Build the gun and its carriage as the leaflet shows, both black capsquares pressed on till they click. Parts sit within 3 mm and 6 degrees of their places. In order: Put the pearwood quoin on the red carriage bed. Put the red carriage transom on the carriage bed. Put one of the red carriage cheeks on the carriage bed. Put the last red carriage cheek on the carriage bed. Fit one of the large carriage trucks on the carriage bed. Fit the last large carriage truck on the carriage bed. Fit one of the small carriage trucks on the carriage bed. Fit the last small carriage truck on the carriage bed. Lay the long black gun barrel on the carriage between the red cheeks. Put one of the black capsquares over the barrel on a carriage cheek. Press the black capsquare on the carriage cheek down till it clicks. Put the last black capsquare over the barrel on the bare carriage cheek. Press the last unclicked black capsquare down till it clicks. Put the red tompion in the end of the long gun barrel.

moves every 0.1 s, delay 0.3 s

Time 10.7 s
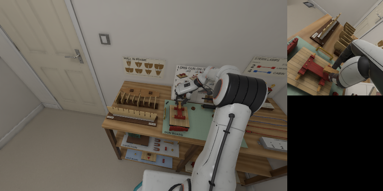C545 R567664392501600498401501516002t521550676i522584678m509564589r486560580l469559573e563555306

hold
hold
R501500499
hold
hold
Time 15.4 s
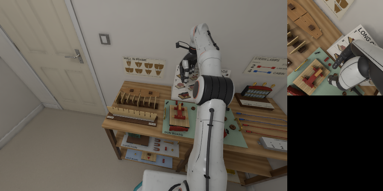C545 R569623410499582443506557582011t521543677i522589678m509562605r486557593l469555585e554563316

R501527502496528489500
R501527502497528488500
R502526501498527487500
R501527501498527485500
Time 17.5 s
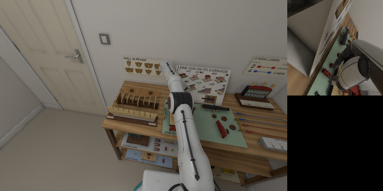C545 R570674416493594466598500481011t521543677i522589678m509562605r486557593l469555585e540599336

R500501499
hold
hold
Rt500505500i500496500
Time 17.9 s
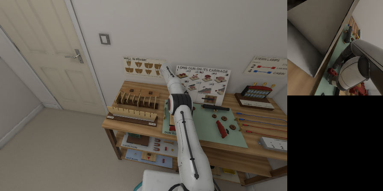C545 R570682415493594466598500480010t521543677i522589678m509562605r486557593l469555585e540602337

hold
Rt501506500
Rt501505500i501495500
Rt500505500
Rt500505500i500495500
R500500498t500501500i500498500
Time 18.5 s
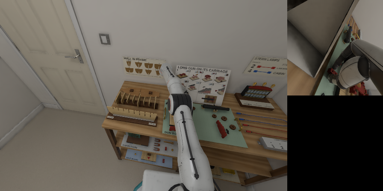C545 R570682415494594466598500480004t521548677i522587678m509561605r486557593l469555585e540602337

R500498498t501505498i501493498m500500499r500500499l501500499
R500496498t501511496i502488496m500500496r500500496l501501496
R500492499t501513496i502487496m500500495
R500489499t501508498i501493498m500500495r500500496l501501496
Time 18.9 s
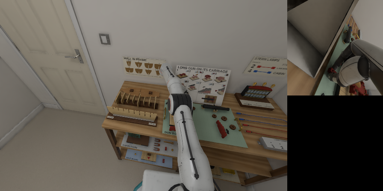C545 R570681415494594466598499480000t521551677i522584679m509561605r486557593l469555585e540602337

R500488499t501506498i501495498m500500495r500500496l501501496
R501487498m500500496r500500496
R501487498i501494498m500500496r499501496l500501497
R501490498m500500496r499501496l500501497
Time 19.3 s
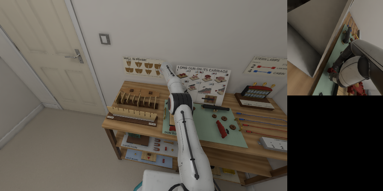C545 R570679415493594466598500480000t521552677i522583678m509562600r486557589l470556581e540600336

Rm500500496l500501497
Rm500501496r500502497l500501497
hold
R500499499
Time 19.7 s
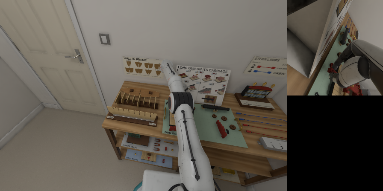C545 R570674415493594466598500480000t521552676i523583678m510562594r486558584l470558576e540598336

Rr499502499
hold
R501493496501503501500
R501481491503508502500
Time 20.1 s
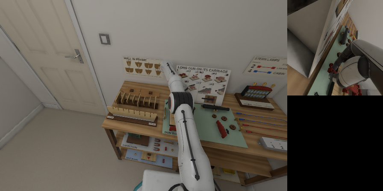C545 R570674415493594466598500480000t521552676i523583678m510563591r486559581l469559573e540598336

R501470485506514503500t501507498i501493498
R501465478508521504500
R501468470508527505500t501508498i501492498m500501499
R501477465506530505500t501510497i501490497r500501499
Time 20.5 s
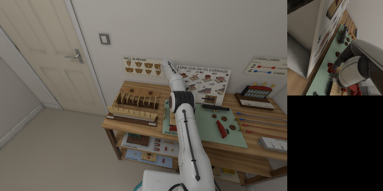C545 R570671414490594468597502475000t521552676i523583678m510563591r485561580l469559573e541595334

R500487463503531505500t502511496i502489496
R499494463500532505500t502513496i502487496l500501499
R499498462497532504500t502514496i502486496
R498500463496531504500m499500499
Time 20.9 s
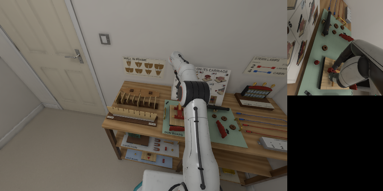C545 R569658404476596487580512442000t521552676i522583678m510564590r485561580l469559573e546574325

R498500463495531503500i502486495
R498499463493531503500
R498502465492529503500
R498507465490529503500
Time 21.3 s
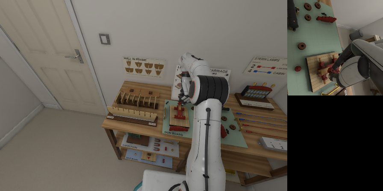C545 R568657389468595501543516411000t521553676i522582678m509564589r486561580l469560572e552563316

R498512472490524503500
R499518485491516503500
R499517493493509503500
R499510497
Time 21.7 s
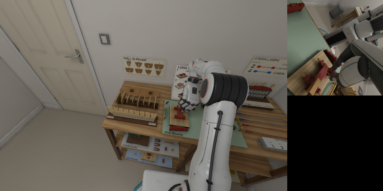C545 R566658374468594507498507400000t521552676i522582678m509564589r486561580l469560572e557557310

hold
Rt502512496i502489496
Rt501508498i501494498r500500499
R500501499500500499500t501506498i501495498
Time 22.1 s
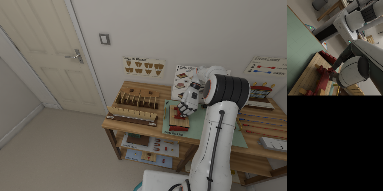C545 R566664370465594503482497402000t521552676i522582678m509564589r486561580l469560572e560560312

R501504499m500500501r500500501l501499501
R501506499500499499500r500500501
R500506499
R499505499
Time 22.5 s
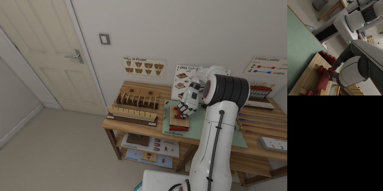C545 R566665370466594503482497402000t521552676i523583678m509564589r486561579l469560572e560560312

R500504499
R501503499
R500502499
hold
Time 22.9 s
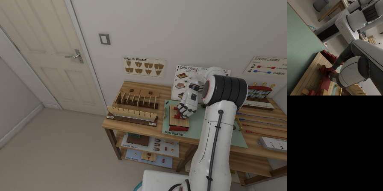C545 R566668370467594503483497401000t522552676i523583678m509564590r486561580l469559573e560561313

R500500499t502507498i501492498
Rt502508498i501490498
Rt501504499i501495499
Rt500499500i500500499
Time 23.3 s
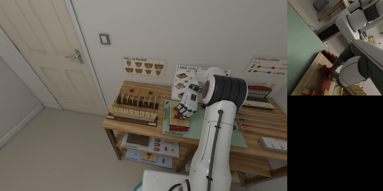C545 R566668370467594503483497401000t521553676i523584678m509564590r486561580l469559573e560561313

Ri500501500
Rt500498500i500502500
Rt500497500i499502500
Rt500496500i499503499
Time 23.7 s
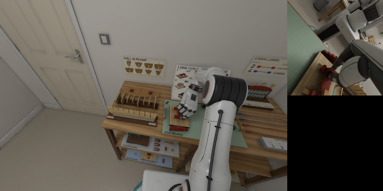C545 R566668370467594503483497401001t521552676i523584678m509564590r486561580l469559573e560561313

Rt501495500i500503499
Ri500501500
Rt501496501
hold
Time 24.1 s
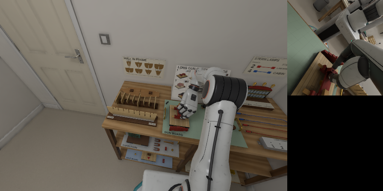C545 R566668370467594503483497401004t521550676i522587677m509564590r486561580l469559573e560561313

R501493499t501492501i499502500m500498507r500500504l500499502
R502482498t501491501m500500506r500497508l501497508
R497474491500499495500t500496500m500500507r500498505l500499506
R486473478499496489500t500501500m500500503r500496506l500499502
R476483465498493484500m500500503r500498505l500500502
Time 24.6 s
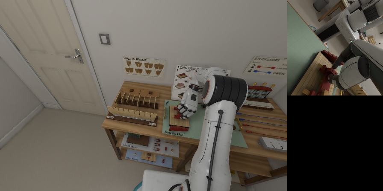C545 R566667370467594503483497401010t522544676i522589678m509563592r486561581l469559574e560561313

R470498457498492480500m500500503
R473512462499493482500r500500503l501500502
R485522479499495488500m500500503r500501502l501500502
R494521491m499500503l501500502
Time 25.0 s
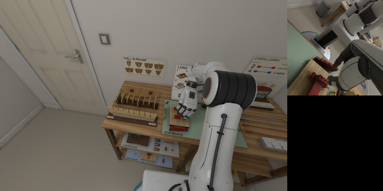C545 R562658362480598501488499401014t522541677i522591678m509563598r486556590l469556580e552550303

R498510497499500499500m499500503l500500502
Rm500500503l500499502
hold
Rm500500502
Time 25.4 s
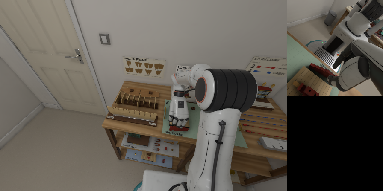C545 R555666351500600500496500400013t522542677i522591678m509562602r486557594l470556583e544546298

R502505497l501500500
R505514494499499500500
R505519494
R503519496
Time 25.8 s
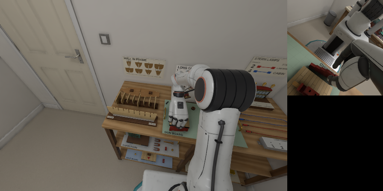C545 R555666351500600499496499400013t522542677i522591678m509562605r486557594l469555585e544546298

R502513498
R501505499
R500500499
hold
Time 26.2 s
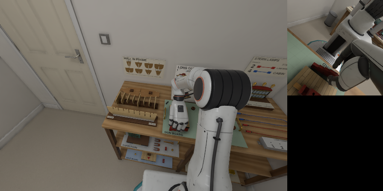C545 R557674349500600498496498400013t522542677i522591678m509562605r486557594l470556584e545548301

hold
Rt499505500i500496500
hold
Rt500505500i501496500
Rt500504500i500495500
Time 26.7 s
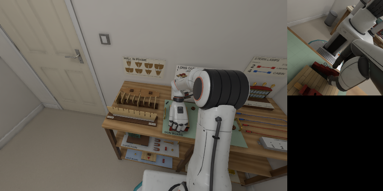C545 R557675349500600498496498400013t522542677i522591678m509562605r486557594l470556584e545548302

Rt500504500i500496500
Rt500504500i500495500
Rt500504500i501495500
Rt500505500i501495500
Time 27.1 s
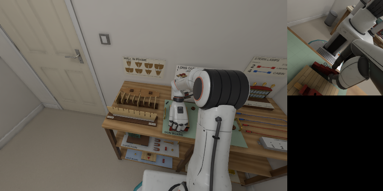C545 R557675349500600498496498400004t521548677i522586678m509562605r486557594l470556584e545548302

Rt500501500i500499500
Rt501507497i501493497m500500498r500500499l500500499
Rt501514495i502486495m500499495r500500496l500500496
Rt502520493i503481493r500500496l501501496
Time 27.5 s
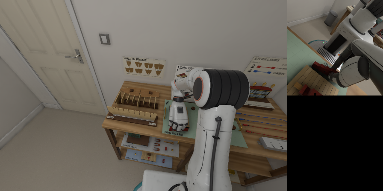C545 R557675349500600498496498400000t521552677i523580679m509562605r486557594l470556584e545548302

Rm500500495r500500496l501501496
Rm500500495r500500496l501501496
Rm500500496r500500496
Rm500500496r500501496l500501497
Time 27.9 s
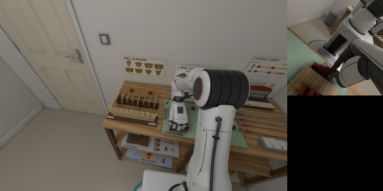C545 R557675349500600498496498400000t521553676i523579678m509562601r486557590l470556581e545548302

R500495499m500500496r500501496l500501497
R500488499
R501482499m500500496r499501497l500501497
R501480499
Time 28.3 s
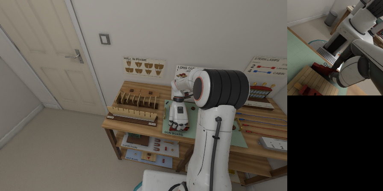C545 R557675349500600498496498400000t521553676i523579678m509562596r486557585l470557577e545548302

R500485499m500501497r499502498l500501498
R500494499
hold
Rm500501499r500502499
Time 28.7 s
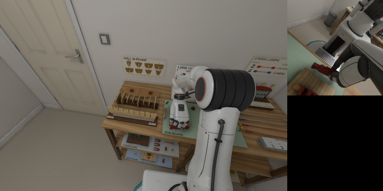C545 R557668349500600499496499400000t521553676i523579678m509562591r486559581l469559573e545546298

hold
R500493501499497500500
R500482505498491500500
R500473510496484500500
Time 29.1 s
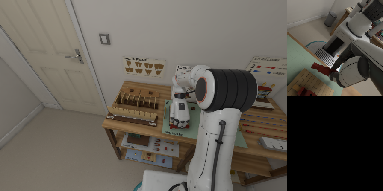C545 R557667349500600498496498400000t521553676i523579678m509564590r486560580l469559572e544546298

R499469514494476499500
R498469518493470497500
R498474520493468496500
R498480523493468495500
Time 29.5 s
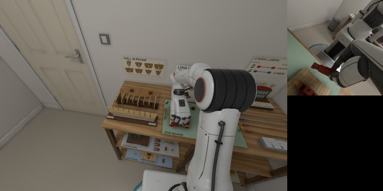C545 R557660351500600495510495401000t521553676i523579678m509564589r486561580l469559572e543545298

R497487527494468494500
R496495529495468493500
R497501530495467493500
R497509527497468493500
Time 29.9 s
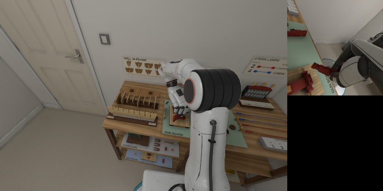C545 R557649360508599487553485416000t521553676i523579678m509564589r486561580l469559572e537547299

R497520524498468492500
R498526517499474493500
R498527510500481495500
R499520504501488498500
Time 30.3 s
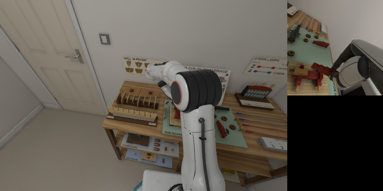C545 R556649373523596486584473452000t521553676i523579678m509564589r486561580l469559572e529549302

R500508500
R500500499
hold
hold
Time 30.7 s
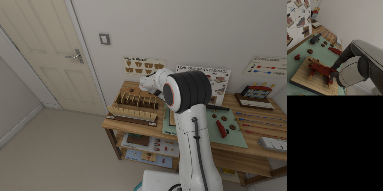C545 R556660379533594492592466479000t521553676i523579678m509564589r486561580l469559572e526551303

R502501500501500499500
R503503500501500498500
R502504500
R502505499t504519493
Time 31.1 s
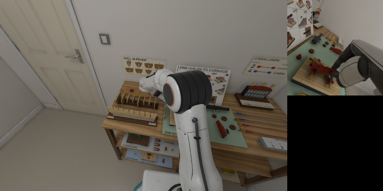C545 R556660379533594493592466480000t521553676i523579678m509564589r486561580l469559572e525551303

R502505498
R502505498
R502503499
R502503499
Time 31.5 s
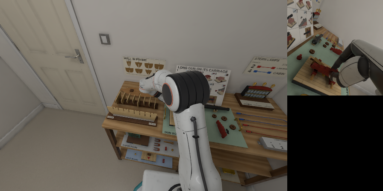C545 R557662379535594494591465480000t521554676i523579678m509564589r486561580l469559572e525552304

hold
R501503499
hold
R500503499500500501500
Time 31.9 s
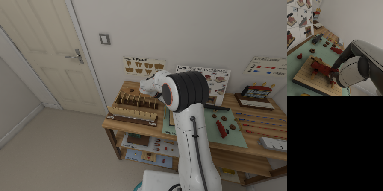C545 R557664379535594494591465479000t522554676i523579678m509564589r486561580l469559572e525552305

R501503499501500503500
R502502499501500506500
R505502498501500509500
R507502498502500511500t503517495
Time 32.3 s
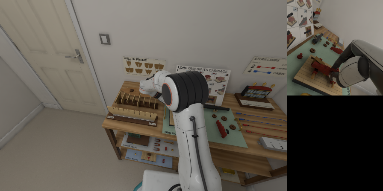C545 R557664380535594494591465479000t522554676i523579678m509564589r486561580l469559572e525552305

R509503498502500512500
R509503498502500513500
R509503498502500512500
R506502498501500509500
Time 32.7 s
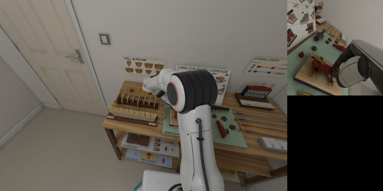C545 R557664379524597497595476479000t522554676i523579678m509564589r486561580l469559572e528549301

R503502498
hold
hold
R500497498
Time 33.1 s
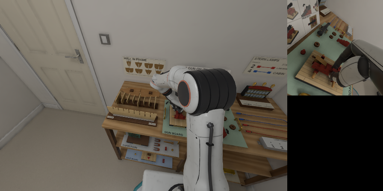C545 R559665379507600499597493478000t522554676i523579678m509564589r486561580l469559572e533545297

R500493498500500499500
R499492499500500497500
R498495500499500495500
R497498500499500494500
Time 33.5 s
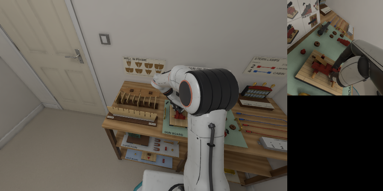C545 R560664379507600499597493478000t522554676i523579678m509564589r486561580l469559572e534545296

R497499499499500494500
R497499499499500495500
R498499500499500495500
R498498500499500495500
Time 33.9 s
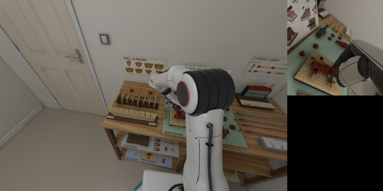C545 R559662379513599498597487478000t522554676i523579678m509564589r486561580l469559572e532546297

R497498499499500495500
R497499499499500495500
R498499499499500495500
R498499499499501494500
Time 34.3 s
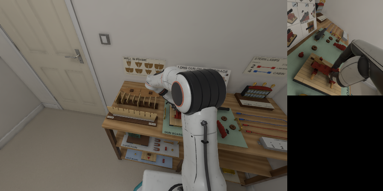C545 R558662379521598496595479479000t522554676i523579678m509564589r486561580l469559572e530547299

R497499499499501494500
R497499499499500495500
R498499499499500496500
hold
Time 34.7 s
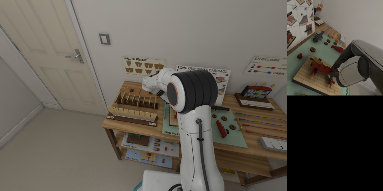C545 R557661379529596495593471479000t522554676i523579678m509564589r486561580l469559572e527550302

R500499499500500499500
hold
hold
hold
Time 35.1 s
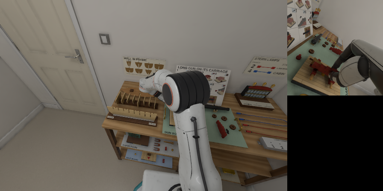C545 R556661379534594493591465479000t522554676i523579678m509564589r486561580l469559572e525552304

hold
R502499499
hold
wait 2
R500500498499498498500
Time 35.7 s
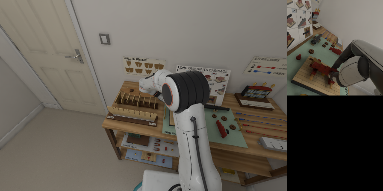C545 R557661379535593493591465479000t522554676i523579678m509564589r486561580l469559572e525552304

R500502498499496497500
R501504499499497497500
R502504499
R503505499
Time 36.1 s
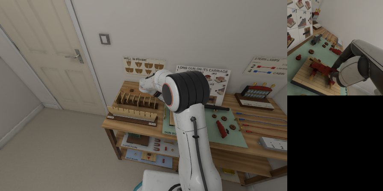C545 R557661379536593493591463480000t522554676i523579678m509564589r486561580l469559572e525552304

R503504498t502518494i504481493
R502503498
R501502499
R501502499
